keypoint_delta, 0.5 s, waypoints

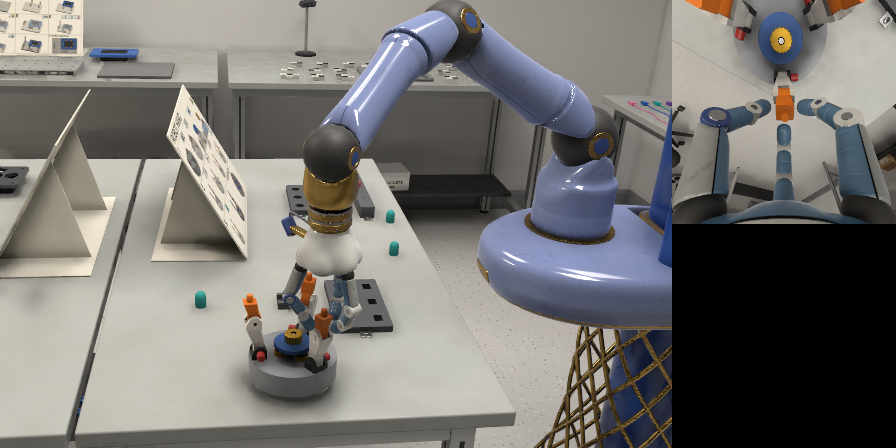R 14 563 981, 2 100 3, 98 -3 19, 30, tips 0 -26 146, 22 13 146, -16 9 143. Base. Camera 1526, 2 39 92, 100 -4 0

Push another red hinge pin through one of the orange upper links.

R500478500490501498509500501t500498500i502501500m491504503 B500501500
